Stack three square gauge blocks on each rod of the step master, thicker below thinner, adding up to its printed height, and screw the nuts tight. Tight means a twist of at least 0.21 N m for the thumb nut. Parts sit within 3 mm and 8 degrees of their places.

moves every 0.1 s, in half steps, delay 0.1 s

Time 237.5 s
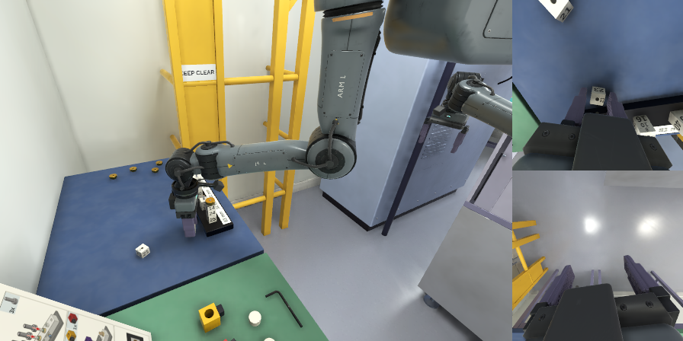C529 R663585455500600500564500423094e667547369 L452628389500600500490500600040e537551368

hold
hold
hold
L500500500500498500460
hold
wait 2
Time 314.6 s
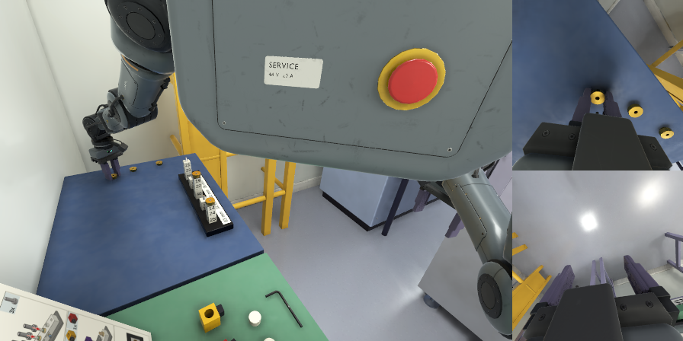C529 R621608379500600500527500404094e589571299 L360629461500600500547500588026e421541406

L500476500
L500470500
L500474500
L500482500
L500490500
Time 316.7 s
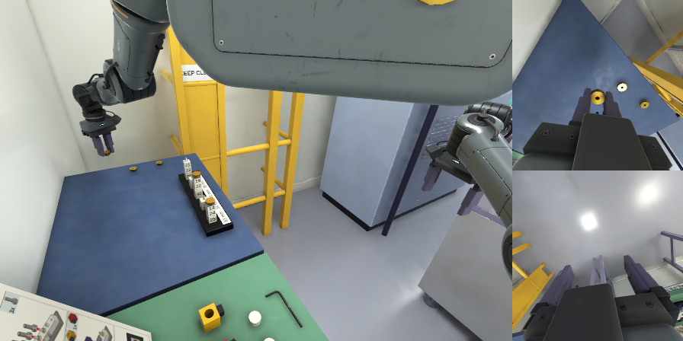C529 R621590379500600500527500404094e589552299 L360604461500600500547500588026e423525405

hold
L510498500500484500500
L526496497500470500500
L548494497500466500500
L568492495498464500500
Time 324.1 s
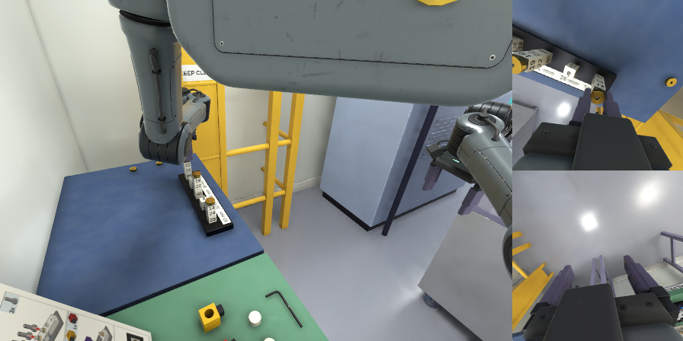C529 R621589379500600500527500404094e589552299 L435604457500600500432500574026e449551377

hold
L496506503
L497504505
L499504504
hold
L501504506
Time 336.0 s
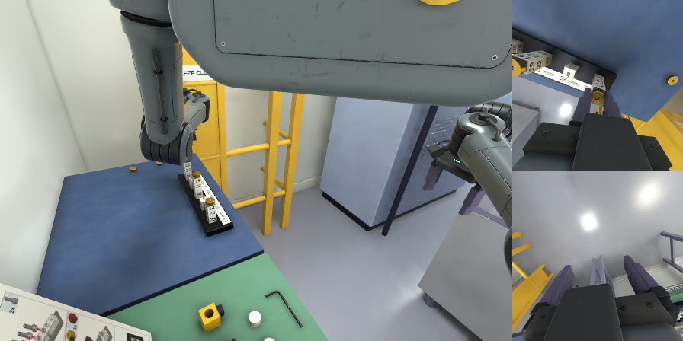C529 R621589379500600500527500404094e589552299 L435605457500600500434500575026e449552377

L499504496500498502500
L501504496
L502506498
L504506497
L504508497500502502500
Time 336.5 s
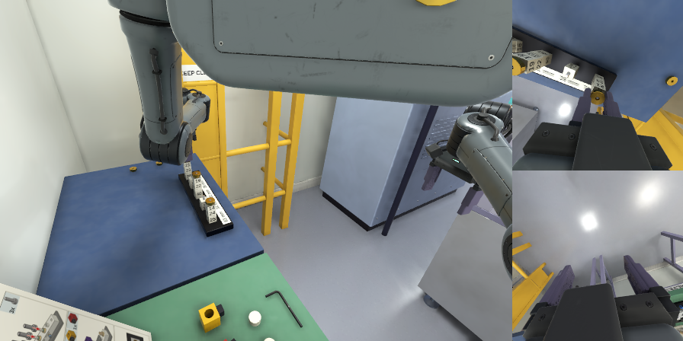C529 R621589380500600500527500404094e589552299 L435605457500600500434500575026e449552377

hold
L502506500
L504506499
L504506501
L507506503
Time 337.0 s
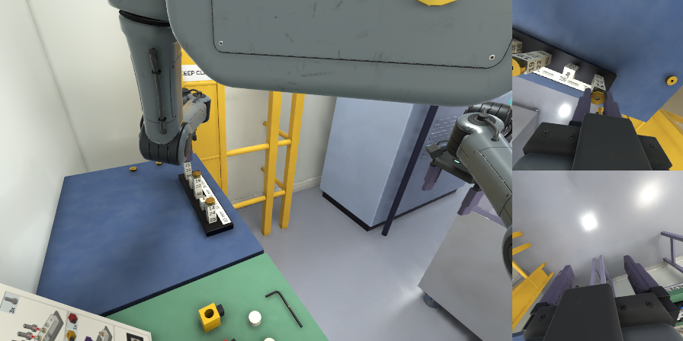C529 R621590379500600500527500404094e589552299 L435605457499600500434499575026e449552377

L507506505
L509506506
L511504506
L511504504
L508504500500500500500
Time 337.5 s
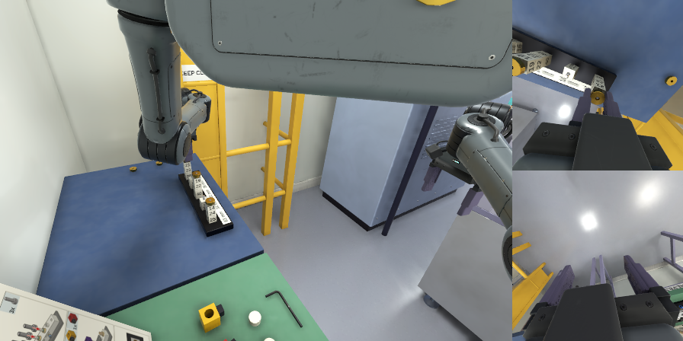C529 R620590379500600500527500404094e589552299 L435605457498600500434499575026e449551377

L508506499
L504500501
hold
hold
hold
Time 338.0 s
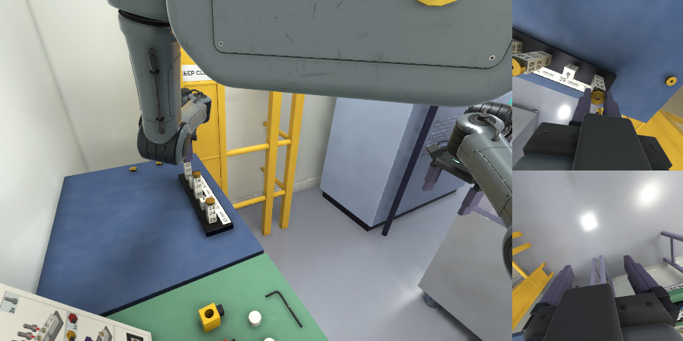C529 R621589379500600500527500404094e589552299 L435605457498600499434499575026e448551377

hold
L505500503502516498500
L505500503501536496500
L505500503501566496500
L504500501501592496500
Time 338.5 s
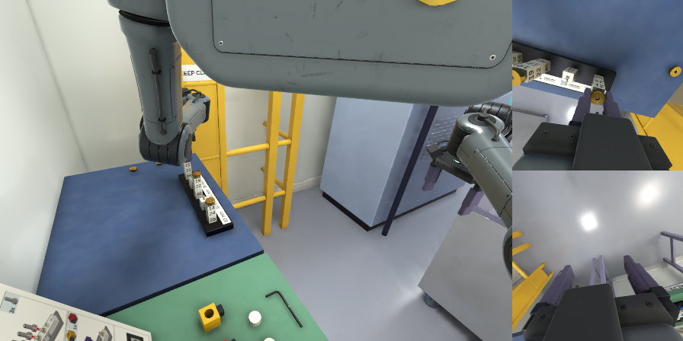C529 R621589379500600500527500404094e589552299 L435605457499600500458500591026e450552375

L504500501502602498500
L505500503500604498500
L505500503500604498500
L505500503502604500500
L505500503502606500500
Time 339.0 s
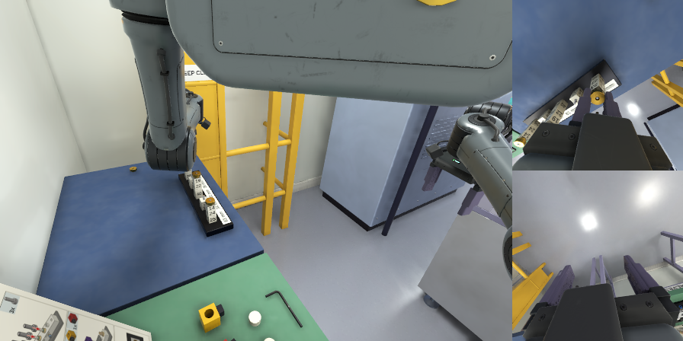C529 R621590379500600500527500404094e589552299 L435605457500600500552500585026e454554371

L505500503502606500500
L505500503502604500500
L505500503500604498500
L505500505500606498500
L505500505502606500500
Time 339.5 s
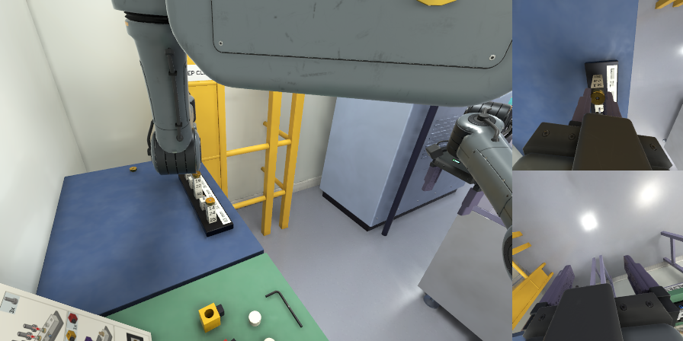C529 R621589379500600500527500404094e589552299 L435605457500600499600500501026e457554370

L505500505502606500500
L505500505502604498500
L505500505502604498500
L505500503502606500500
L507500503502606498500
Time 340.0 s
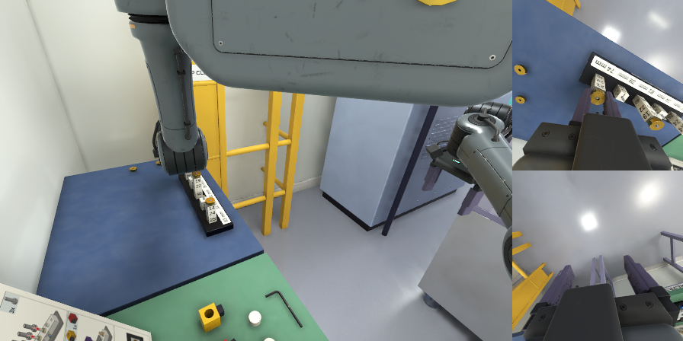C529 R621589379500600500527500404094e589552299 L435605457500600500555500416026e460554371

L507500503502604498500
L507500503502604500500
L507498503500606500500
L507498503500606498500
L506498501502604498500
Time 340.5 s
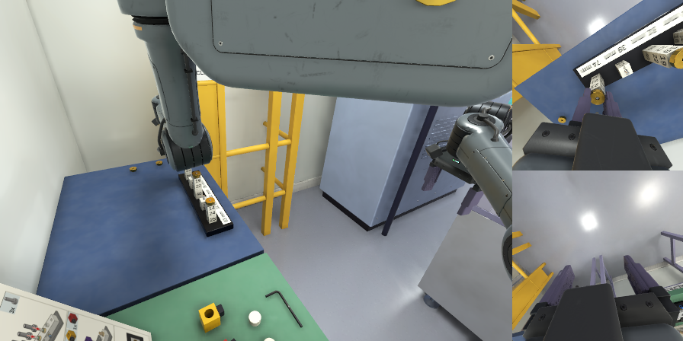C529 R620590379500600500527500404094e589552299 L435605457500600500459500409026e461553375

L506498501502604498500
L504498501500606500500
L504498501500606500500
L504498501500600498500e506494519
L504498501500576498500
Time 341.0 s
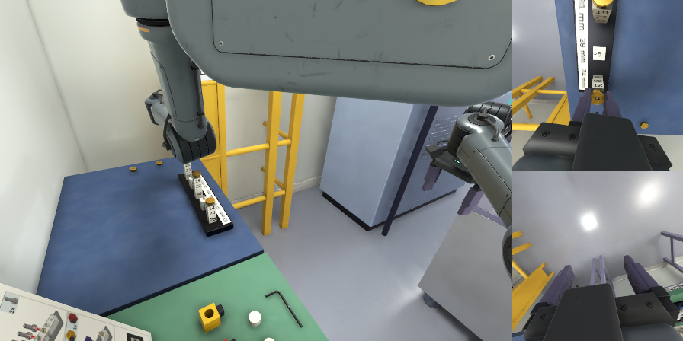C529 R621589379500600500527500404094e589552299 L435605457500600500401500484026e462551381

L504498501500548500500
L504498499500522500500
hold
hold
L502500500
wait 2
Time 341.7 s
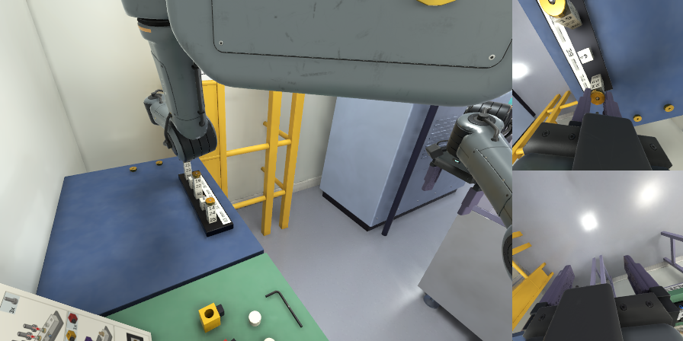C529 R621589379500600500527500404094e589552299 L435605457500600500400500506026e462551382

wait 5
L500500500500500500512
hold
hold
hold
hold
L500500500500490500500
L502498500500476500500
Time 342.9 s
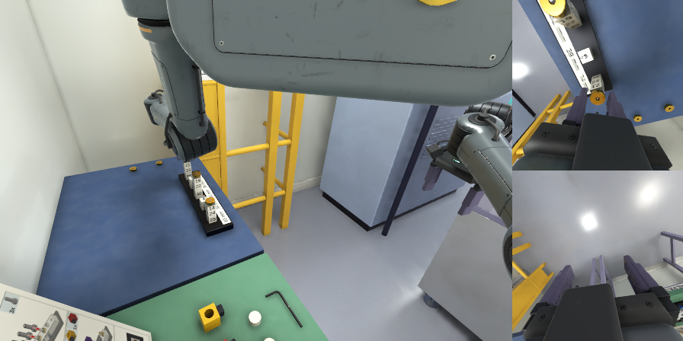C529 R621589379500600500527500404094e589552299 L435605457500600500400500505038e462551382

L502498500500448498500
L502500500500416500500
L500500500500398500500
L500500500500394500500
L500500500500394500500
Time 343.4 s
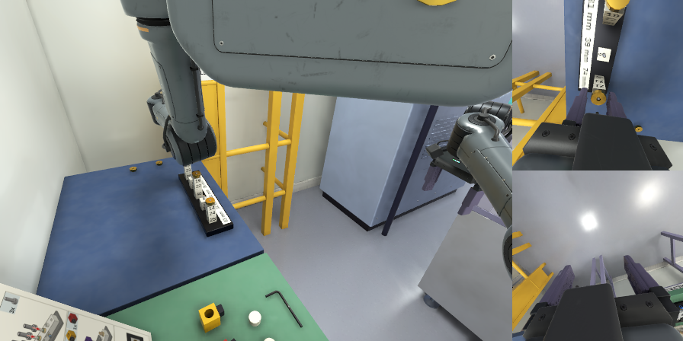C529 R621589379500600500527500404094e589552299 L435605457501600500421501439038e462552377

L500500500500394500500
L500502498500394500500
L500500500500394500500
L500500500498394500500
L500500500498394500500
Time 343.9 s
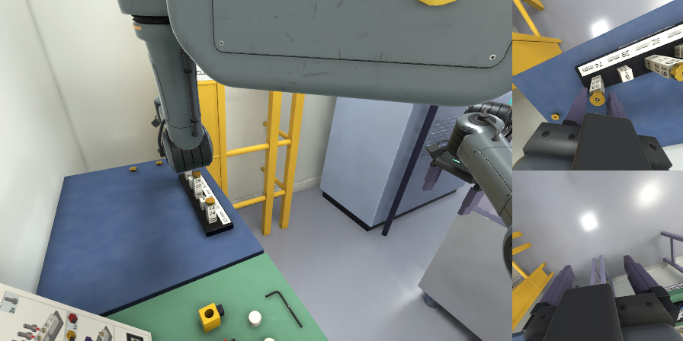C529 R621589379500600500527500404094e589552299 L435605457501600500512500401038e461554372

L498500500500394500500
L500500500500394500500
L500498500500394500500
L500500500500394500500
L500502500500394500500
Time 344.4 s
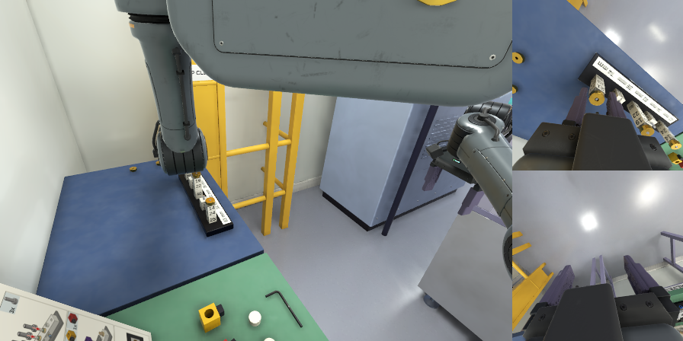C529 R621589379500600500527500404094e589552299 L435605457501600500592500460038e459554370

L500500500498394500500
L500498500498394500500
L500500502500394500500
L500500500500394500500
L500500500500394500500
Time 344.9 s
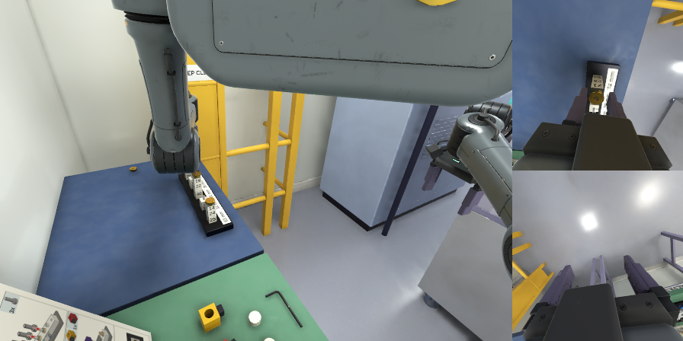C529 R621589379500600500527500404094e589552299 L435605457500600500581500558038e455554370

L500500500500394500500
L500500500500394500500
L500500500500394498500
L500500500500394498500
L500500500498394500500
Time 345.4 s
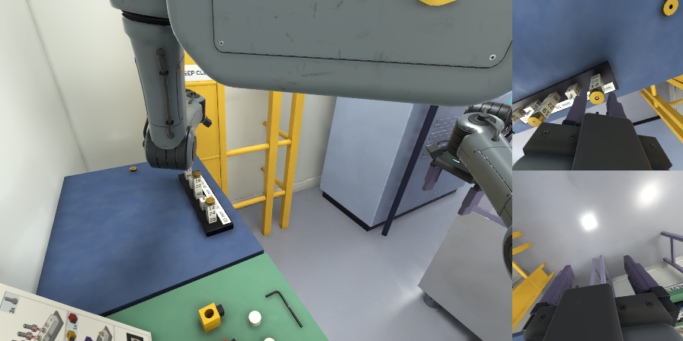C529 R621589379500600500527500404094e589552299 L435605457501600501491499600038e452553374

L500500502498394500500
L500500500500394500500
L500500500500394500500e492496510
L500500500498394500500e496498503
L500498500498394498500e500500500
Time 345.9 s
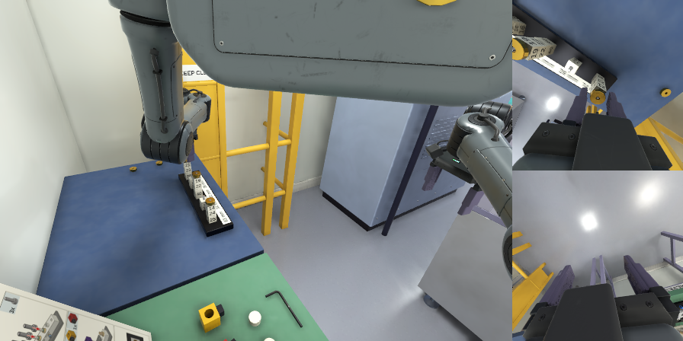C529 R621589379500600500527500404094e589552299 L435605457500600500410500543038e449551378

L500498500500392500500e500500500
L500500500500392500500e498500502
L500502500500412500500
L500500500500442500500e498500502
L500500500500470500500
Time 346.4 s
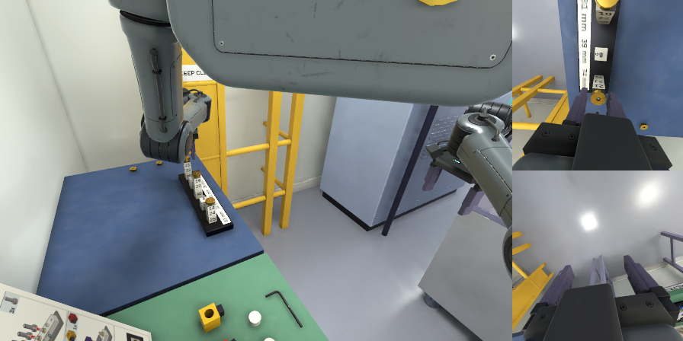C529 R621589379500600500527500404094e589552299 L435605457500600501411501454038e449551378

hold
L500500500500498500500
hold
L500500500500500500462
L500500500
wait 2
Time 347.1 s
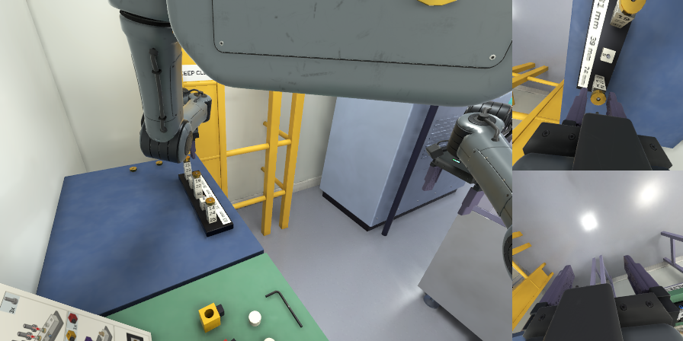C529 R621589379500600500527500404094e589552299 L435605457500600501416501446038e449551378

hold
hold
hold
L502500502500510500500
L502500502500526500500
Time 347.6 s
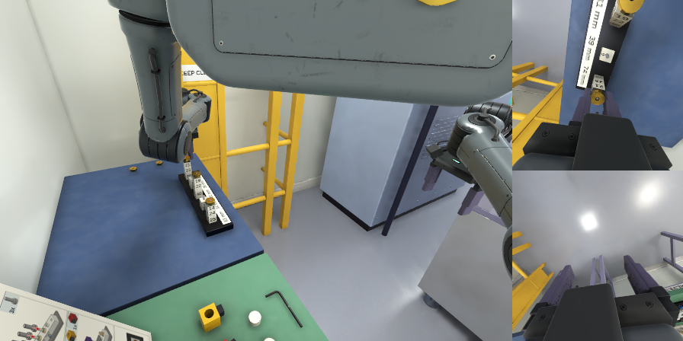C529 R621589379500600500527500404094e589552299 L435605457500600500415500447026e449551378

L502500502500554500500
L502500502500586500500
L502500502500602500500
L502500502500606500500
L502500502500606500500
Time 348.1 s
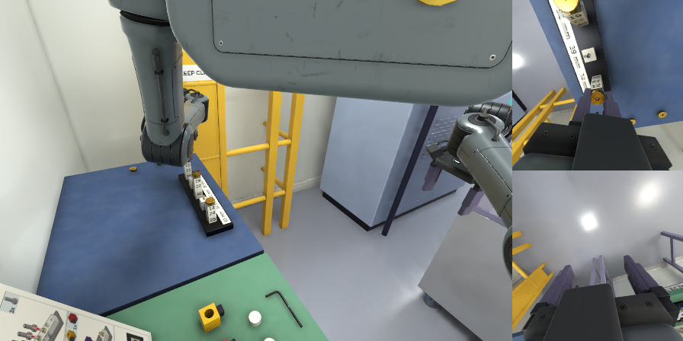C529 R621589379500600500527500404094e589552299 L435605457500600500401500515026e452553374

L502500502500606500500
L502500502500608500500
L502500502500608500500
L502500502500606500500
L502500502500606500500
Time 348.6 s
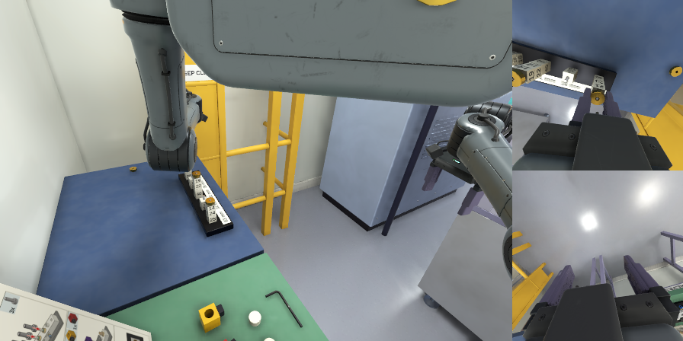C529 R621589379500600500527500404094e589552299 L435605457500600500463500593026e455554370

L502498502500606500500
L502498502500606498500
L502498502500606498500
L502498502502606500500
L502498502500606500500
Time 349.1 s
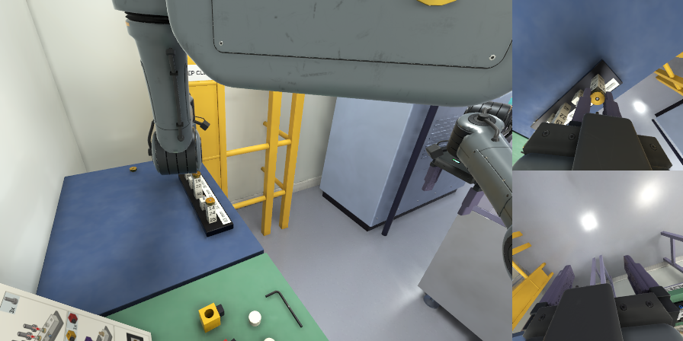C529 R621589379500600500527500404094e589552299 L435605457500600500561500579026e458554369

L500498502500608498500
L500498502500608498500
L500498502500606500500
L500498502500606500500
L500498502500606500500
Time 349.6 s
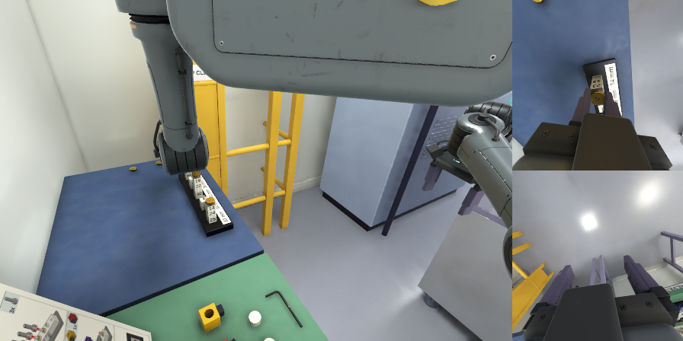C529 R621589379500600500527500404094e589552299 L435605457500600500599500488026e460554372

L500498502500606500500e509494525
L500498502500606498500
L500498502500606500500
L500498502500606500500
L500498502500606500500
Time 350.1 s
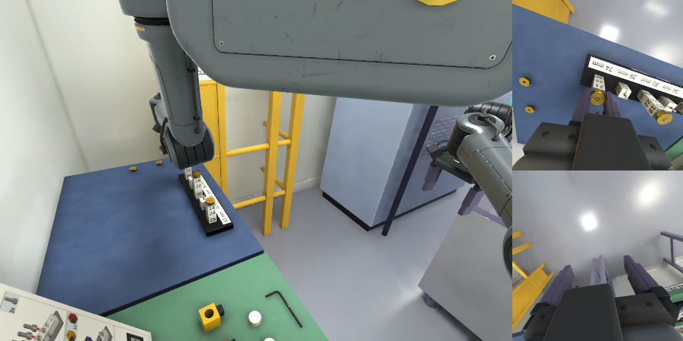C529 R621589379500600500527500404094e589552299 L435605457500600500540500408026e462552378

L500498502500608500500
L500498502500606500500e503494518
L500498502500606500500e501498506
L500498502500606500500e502498502
L500498500500606500500e502500500
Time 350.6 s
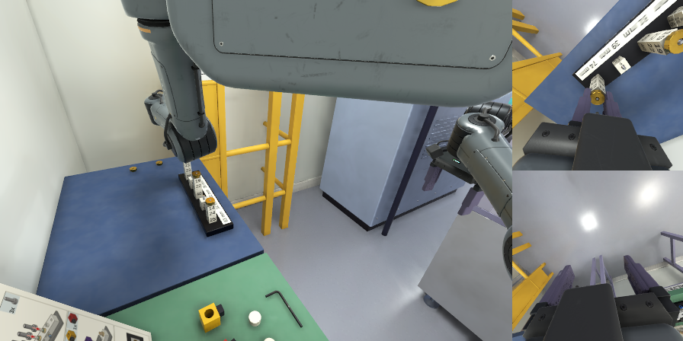C529 R621589379500600500527500404094e589552299 L435605457500600500442500419026e462551381

L500498500500608500500e502500500
L500498500500606500500e502500500
L500498502500588500500e502500500
L500498502500558500500
L500498500500532500500
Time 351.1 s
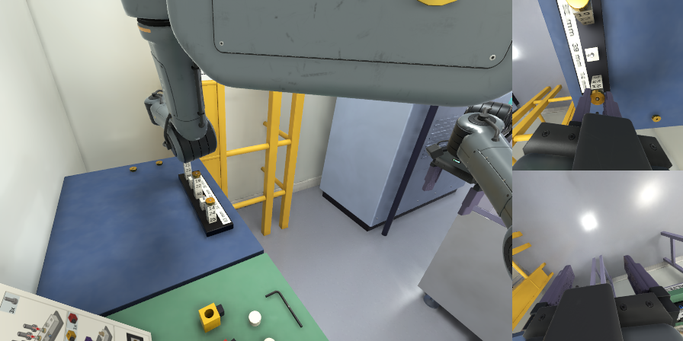C529 R621589379500600500527500404094e589552299 L435605457500600500400500497026e462551381

hold
hold
L500498502500500500512
hold
hold
hold
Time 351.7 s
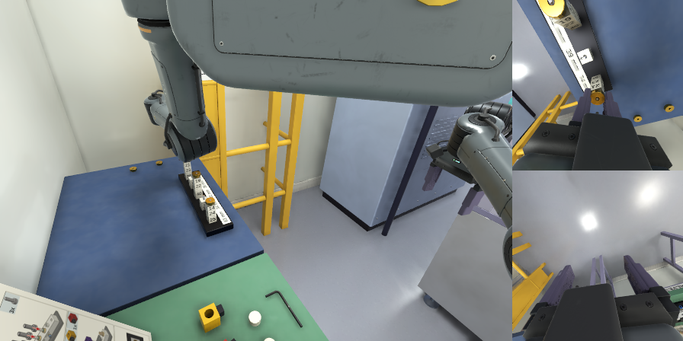C529 R621589379500600500527500404094e589552299 L435605457500600500400500507026e462551382

hold
hold
L500500498
L500500498500490500500
L500500500500474500500
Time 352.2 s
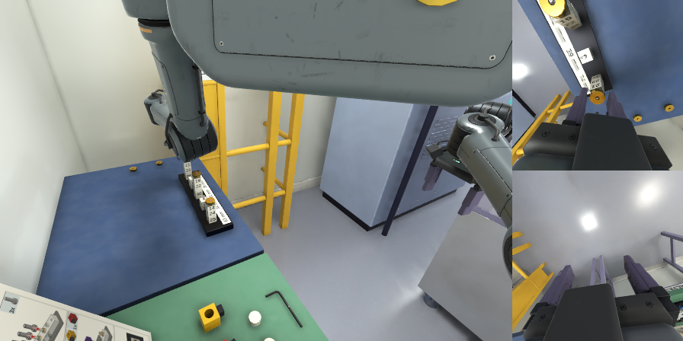C529 R621589379500600500527500404094e589552299 L435605457500600500400500504038e462551382

L500500500500448500500
L500500500500416500500
L500502498500398500500
L500500500500394500500
L500500500500394500500
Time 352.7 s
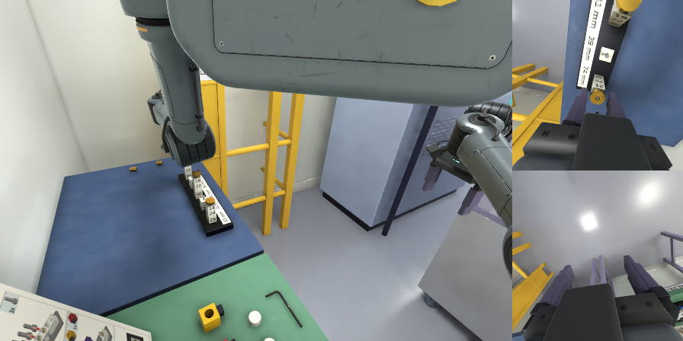C529 R621589379500600500527500404094e589552299 L435605457500600500427500431038e462553377

L500500500500394500500
L500500498500394500500
L500500500500394500500
L500500500500394500500
L500500500500394500500
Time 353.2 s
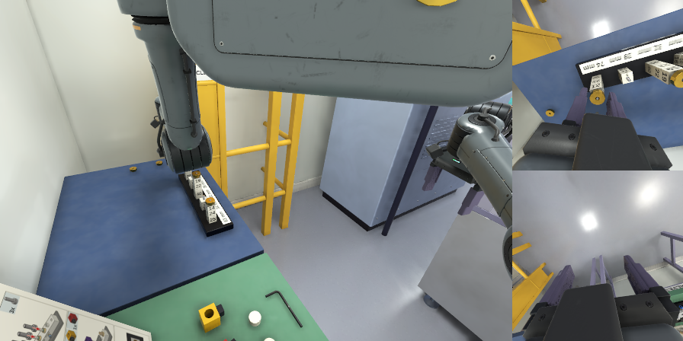C529 R621589379500600500527500404094e589552299 L435605457501600500522500402038e461554372

L500500500500394500500
L500500500498392500500
L500500500498392500500
L500500500500394500500
L500500500500396500500
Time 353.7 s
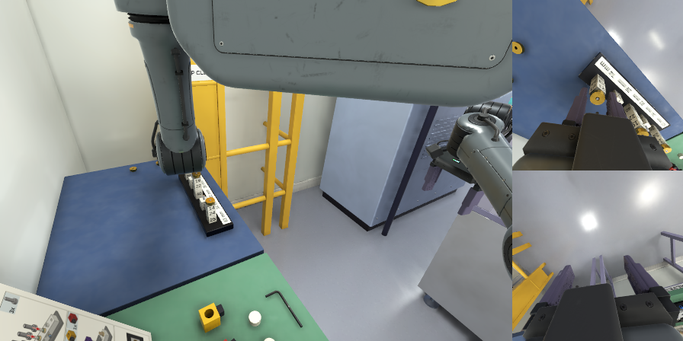C529 R621589379500600500527500404094e589552299 L435605457501600500595499470038e458554370

L500500500498394500500
L500500500498394500500
L500500500500394500500
L500500500500394502500
L500500500500394500500
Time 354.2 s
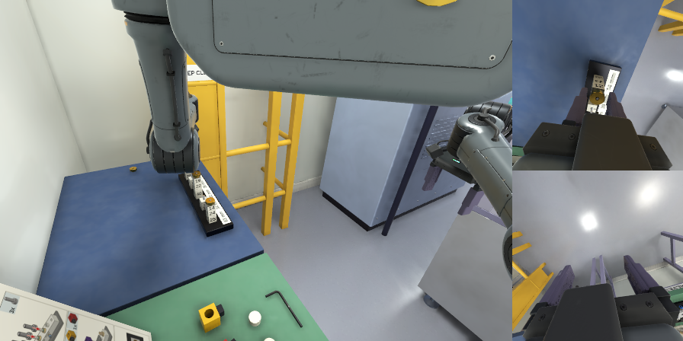C529 R621589379500600500527500404094e589552299 L435605457500600500575500566038e455554370

L500500500500394500500
L500498502498394500500
L500498500498394500500
L500500500500394500500e484492523
L500502500500394500500
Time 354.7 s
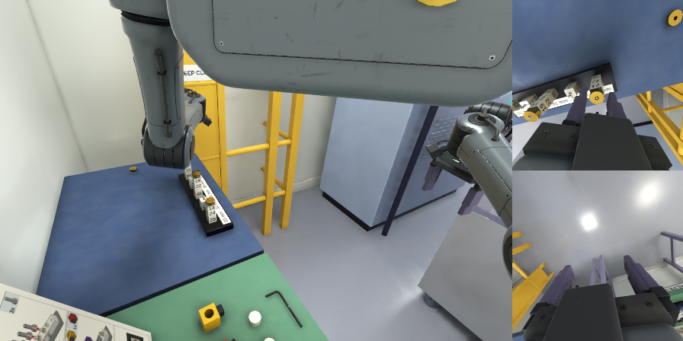C529 R621589379500600500527500404094e589552299 L435605457500600500471500596038e451552375

L500500502500394500500
L500500500500394500500e490494512
L500500500498394500500e496498503
L500500500498394500500e498500500
L498500500500394500500e500500500
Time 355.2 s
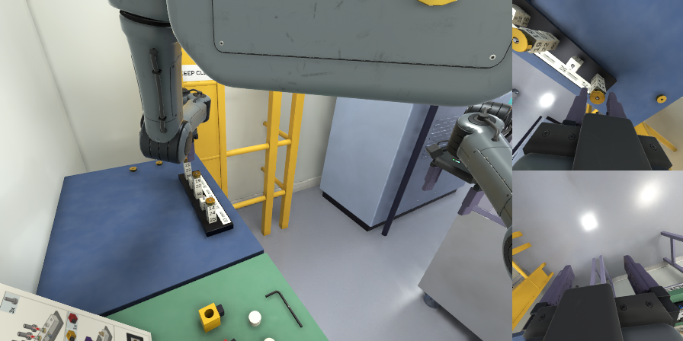C529 R621589379500600500527500404094e589552299 L435605457500600500403500524038e449551378

L500498500500392500500e500500498
L500498500500392500500e500500498
L500500500500412500500
L500500500500442500500e500500502
L500500500500470500500
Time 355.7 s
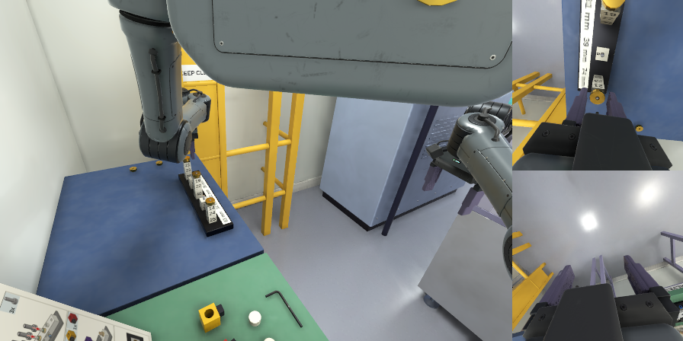C529 R621589379500600500527500404094e589552299 L435605457500600500413500451038e449551378

hold
L500500500500498500500
hold
L500500500500500500462
hold
hold
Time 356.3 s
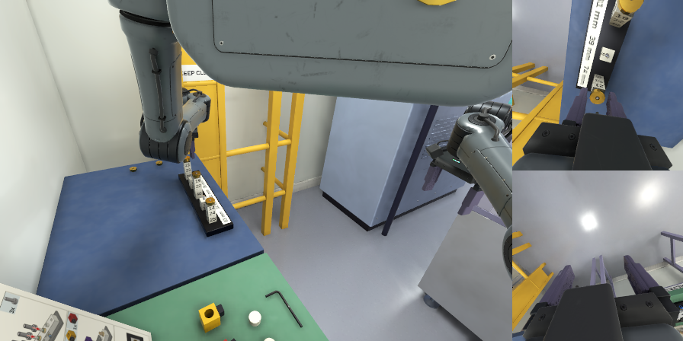C529 R621589379500600500527500404094e589552299 L435605457501600500416501446038e449551378

hold
hold
L500500500500510500500
L500500500500526500500
L500500500500554502500
